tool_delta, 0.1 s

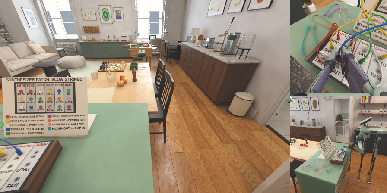R -644 373 171, -46 64 61, 80 0 60, 10. Base. Head -1 31. Camera 490, 0 52 86, 100 0 0

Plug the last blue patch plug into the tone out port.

R490500496500500500490 B500500500
